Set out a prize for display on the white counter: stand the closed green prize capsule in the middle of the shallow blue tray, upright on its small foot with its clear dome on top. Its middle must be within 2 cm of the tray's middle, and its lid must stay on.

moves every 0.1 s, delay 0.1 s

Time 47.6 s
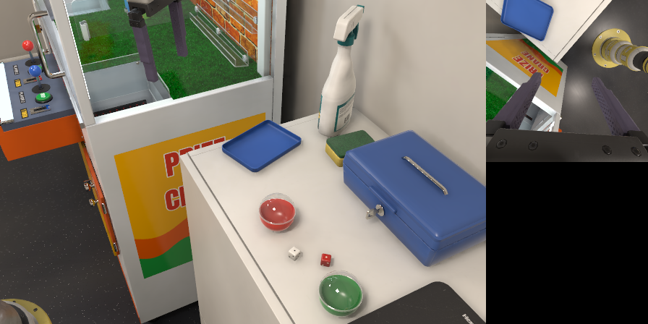C540 R469595432507600502453505412080e427537368

hold
R504501494
R510503485500499499500
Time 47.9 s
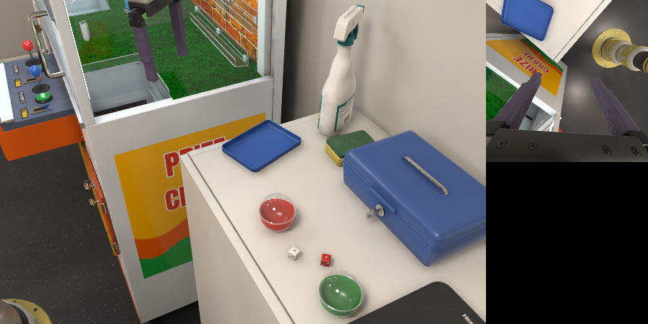C540 R469595432507600502453505412080e427537368

R518504476499498498500
R524506468499497498500
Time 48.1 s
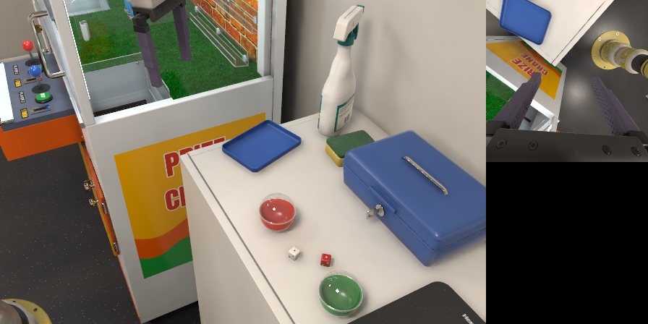C540 R472596427507600502454505411080e427536366

R527508462499497498500
R529508460499497497500
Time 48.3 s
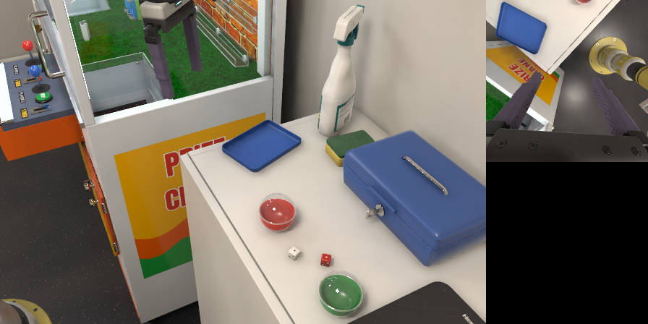C540 R477598419509600501456505410080e427535362

R530508459498497497500
R530509459498496497500
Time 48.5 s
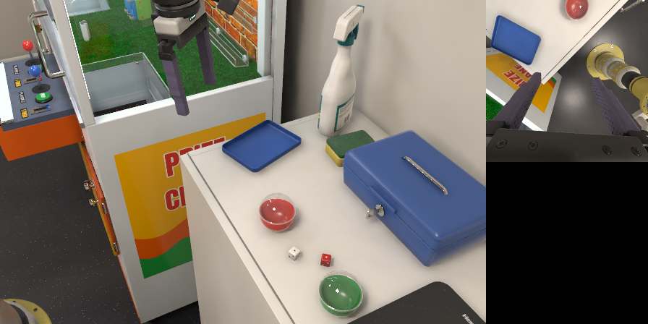C540 R484599410511599501458505409080e427534358

R530510459498496496500
R531510459498496496500
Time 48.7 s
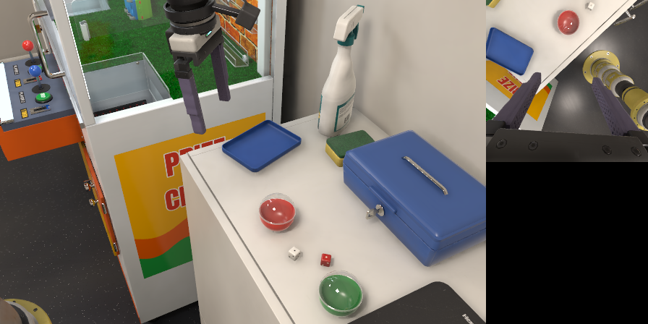C540 R491601401513599500461505408080e428533354

R531511460498496496500
R531512460498496496500
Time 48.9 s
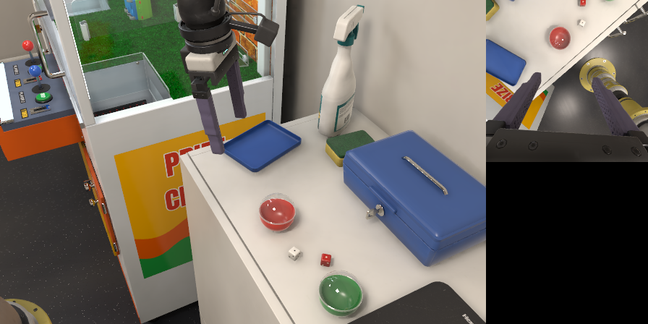C540 R497604392516599499464505407080e428533351

R531513460498496496500
R531514461498496496500
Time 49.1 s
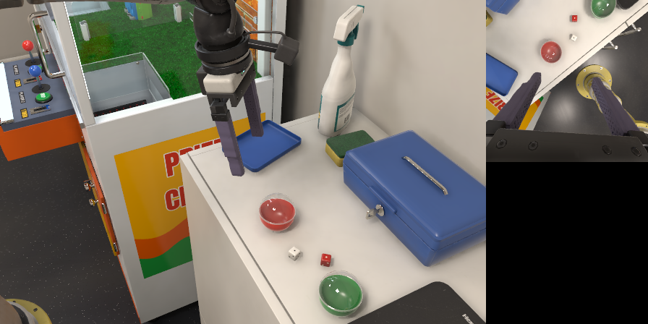C540 R504607383518598499467505406080e429533349

R532515462498495495500
R532517463498494494500
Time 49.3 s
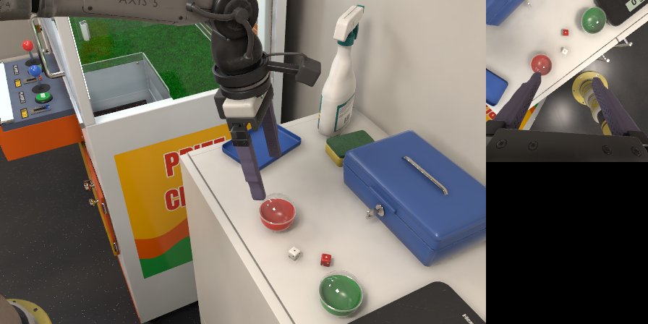C540 R511610374522598498471505404080e432534347

R532520464497494494500
R532522466497493494500
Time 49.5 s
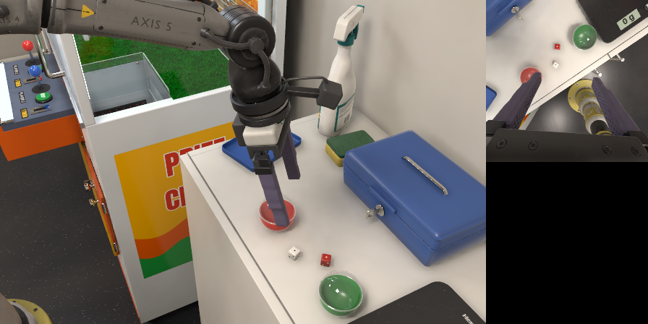C540 R518614366526597498476504403080e434535345

R529524472497493493500
R526525478497493493500
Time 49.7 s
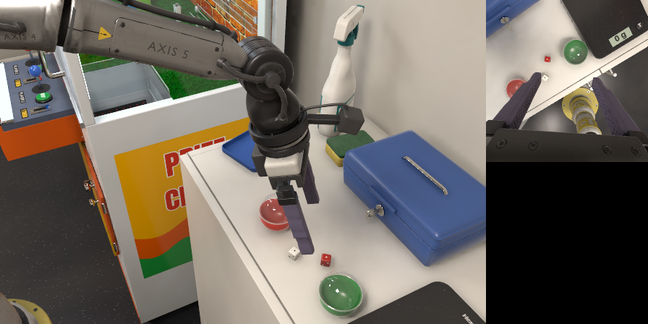C540 R525619358530595497481503402080e438536344

R520523486497493494500
R513518493498495495500
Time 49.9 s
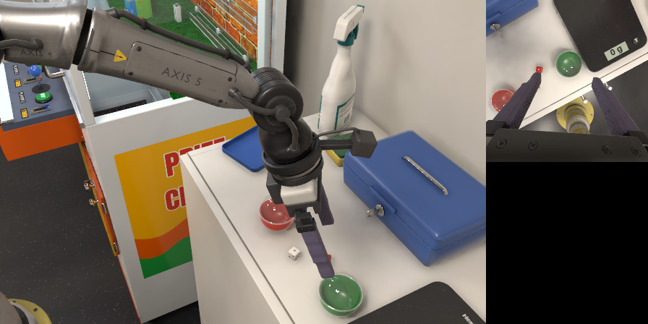C540 R531625354535594497487502401080e442538343

R507512498498497497500
hold
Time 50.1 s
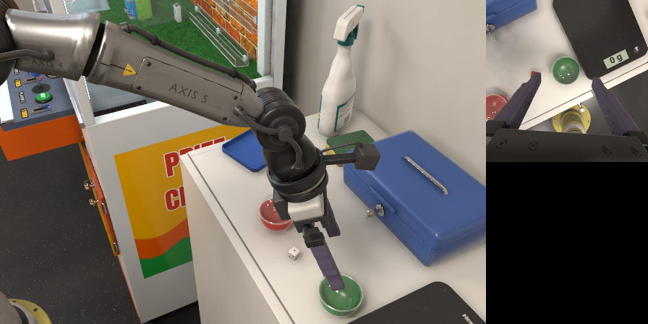C540 R533628353538593497490500400080e444539343

hold
R499501500
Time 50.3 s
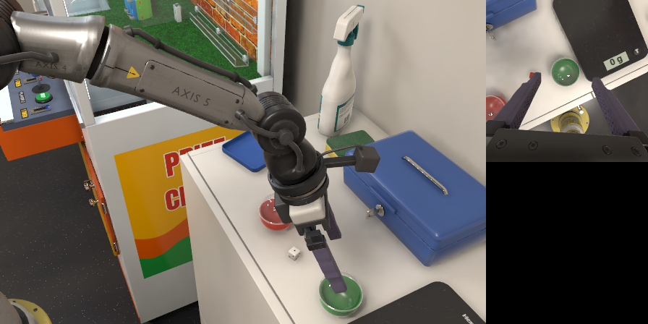C540 R533629353538592496491500400080e445540343

R495507501
R492514502500499500500
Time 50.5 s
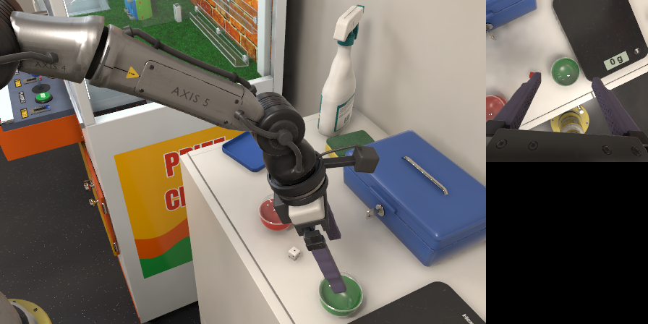C540 R533630353538592496491500400080e444540343

R498522501
R506528500
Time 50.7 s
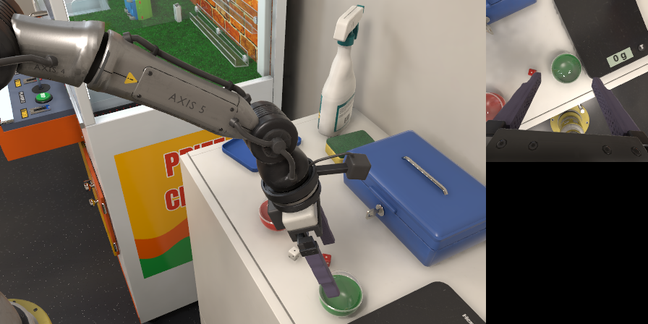C540 R531633353538592496492500400080e444540343

R510530499
R511527499
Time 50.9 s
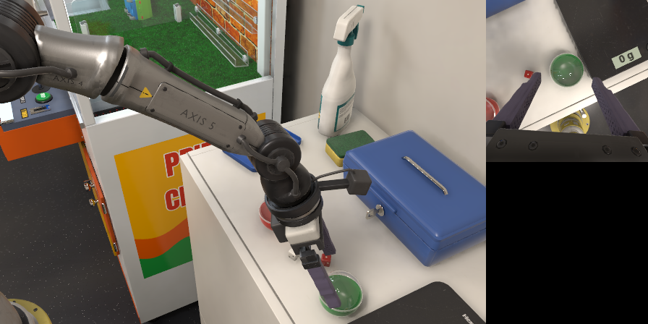C540 R533640353538592497492500400080e448542344

R509522499
R506516500
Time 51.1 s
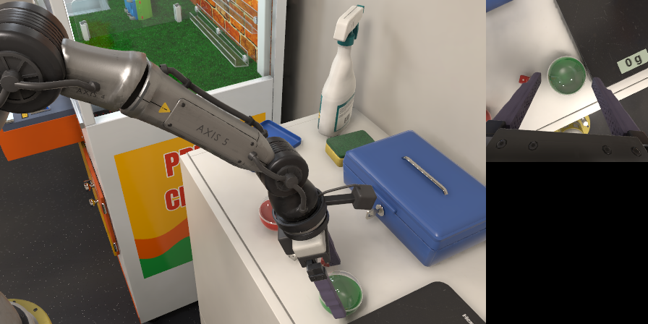C540 R535645353538592497492500400080e452545344

R504509500
R502505500
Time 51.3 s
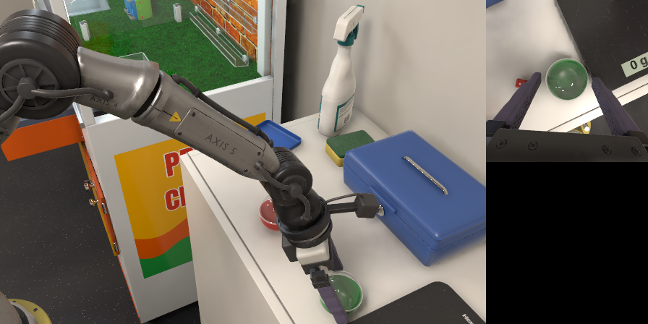C540 R537649353538592497492500400080e455547345

R501502500
hold
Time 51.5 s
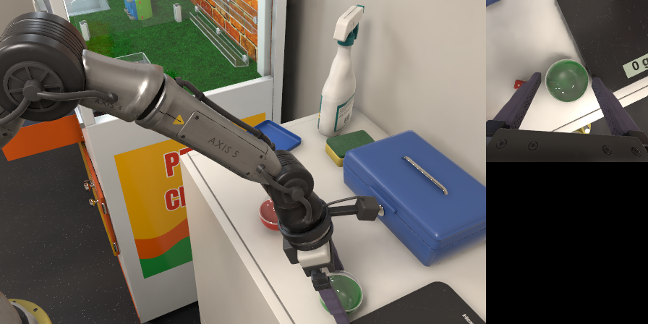C540 R537650353538592497492500400080e456548345

hold
R500500500500500500480
hold
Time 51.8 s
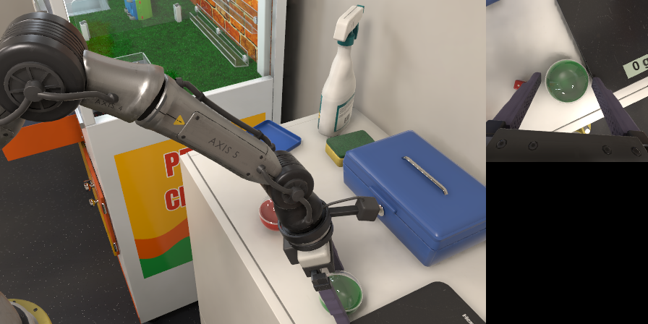C540 R537650353538592497492500400080e456548345

hold
hold
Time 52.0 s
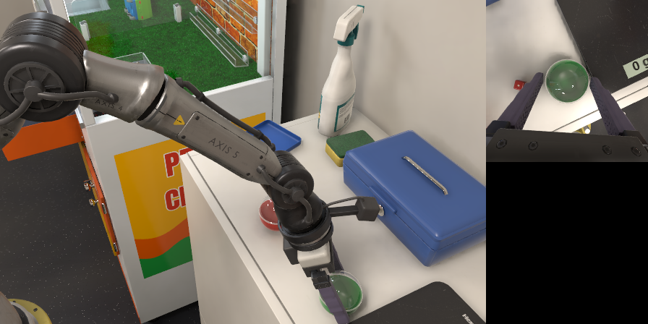C540 R537650353538592497492500400066e456548345

hold
hold
R500493500500500500495
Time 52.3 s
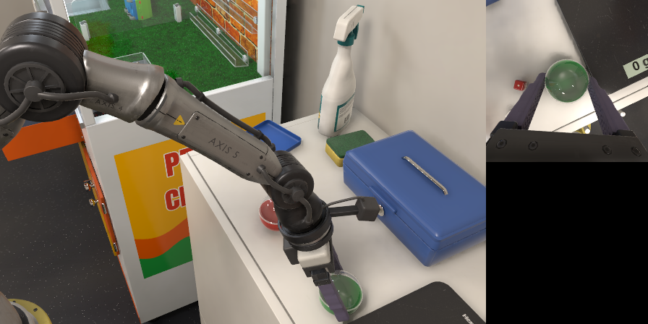C540 R537650353538592497492500400064e456548345

R500486500
R500477501
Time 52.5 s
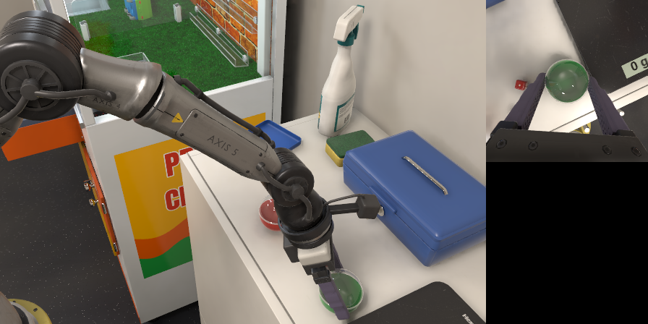C540 R537648353538592497492500400064e455547345

R500471502
R499473504
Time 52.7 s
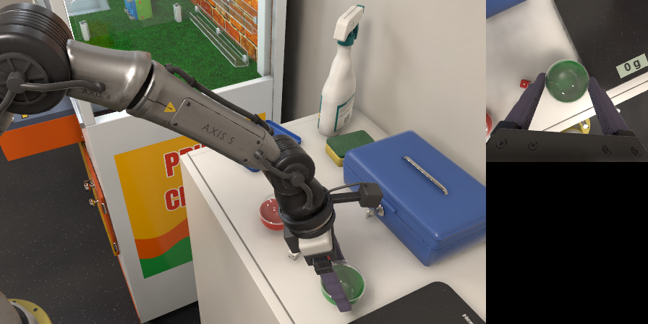C540 R537642353539592497492500400064e453545344

R499479505
R499489504
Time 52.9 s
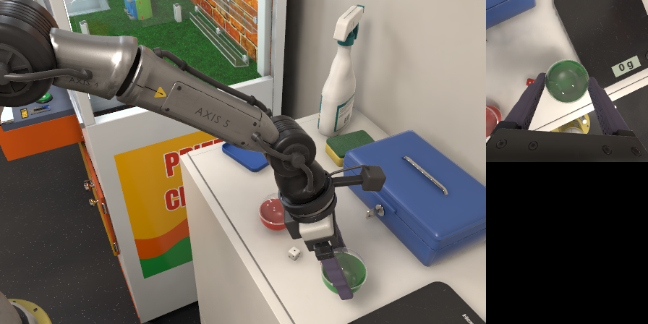C540 R537636354538592497492500400064e451543344

hold
hold
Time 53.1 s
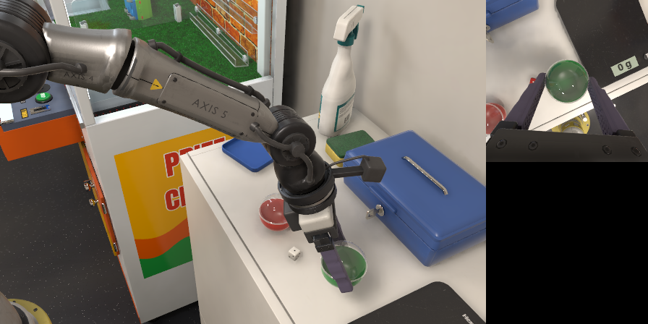C540 R537635355538592496492500400064e449542344

hold
R497495510500497500500
R494489522500495500500
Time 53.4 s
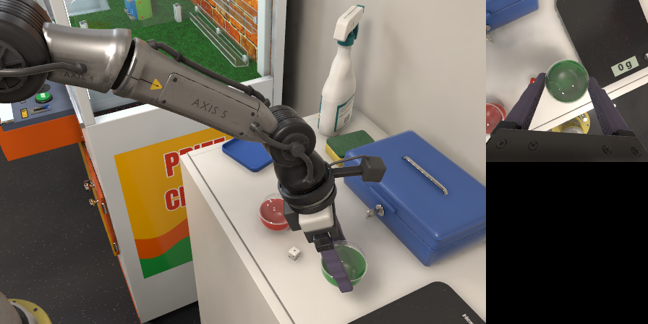C540 R537635355538592497492500400064e449542344

R491487535500492500500
R489488544501490500500
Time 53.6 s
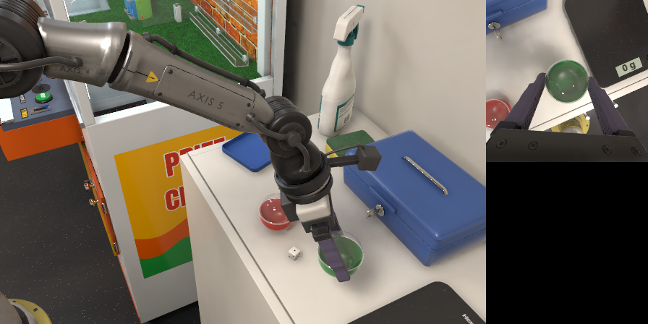C540 R535632360538592498496499400064e448542346

R487489548501489500500
R487491549500489500500
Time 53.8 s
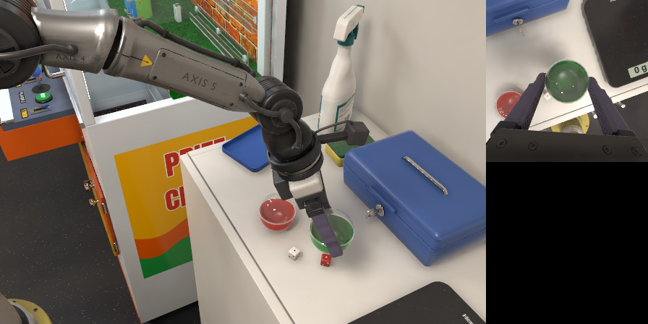C540 R534630367539592500501499400064e446541348

R487494549500489500500
R486496549501489500500
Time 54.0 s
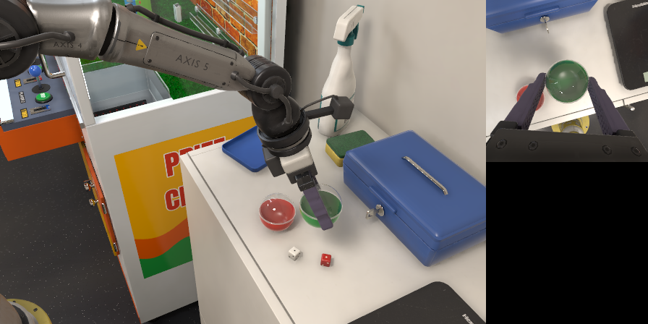C540 R530627380539592504512499401064e444540352

R487496549501489500500
R487498549500489500500
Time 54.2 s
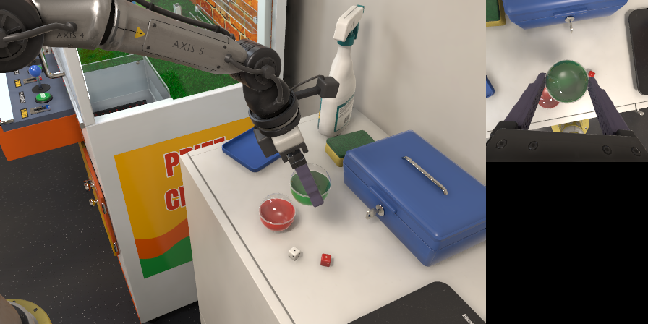C540 R528627388538592507518499402064e444541355

R487499549500489500500
R486500549501489500500
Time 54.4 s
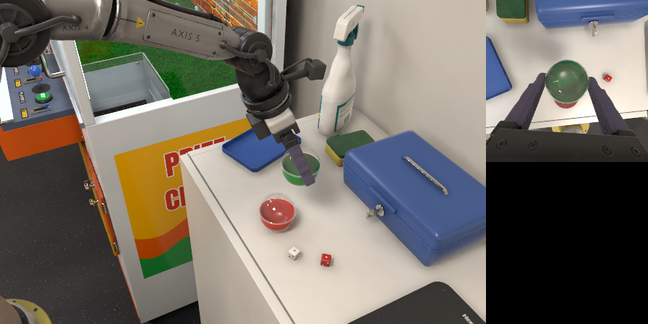C540 R524626402537592510528499404064e444542359

R486502549501490500500
R487504549501490500500
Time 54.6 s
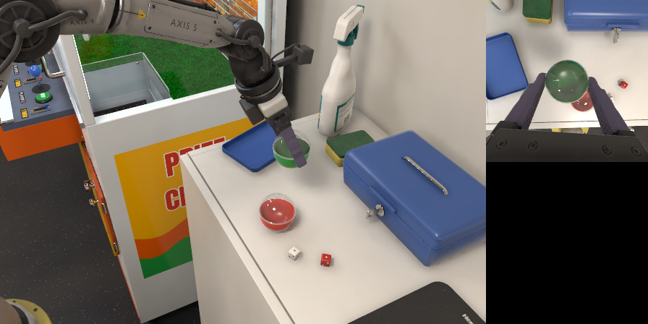C540 R521626413536592514536500407064e444543363

R487506549500491501500
R487509548500491501500
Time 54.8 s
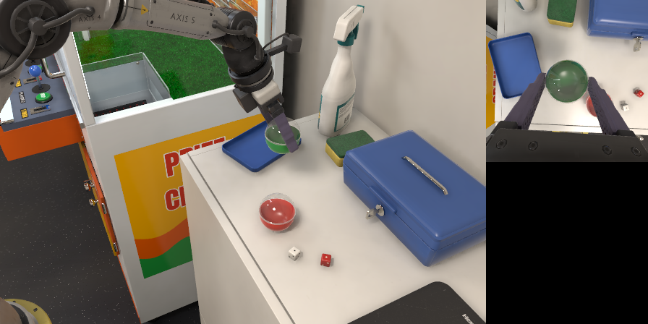C540 R519627424535592517543500410064e445545368

R487515546501491500500
R488521542501492500500
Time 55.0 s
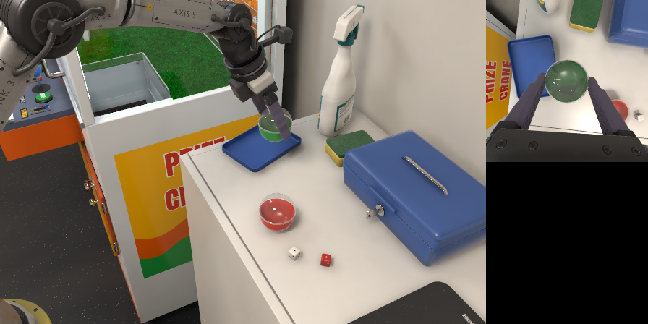C540 R516628433534592518548500412064e446548374

R491527532501495500500
R494529522501497500500
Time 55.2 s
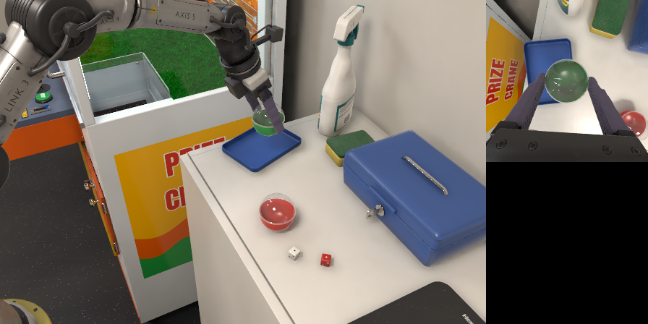C540 R514632443532592520553500415064e447552380

R497527513500498500500
R499523506
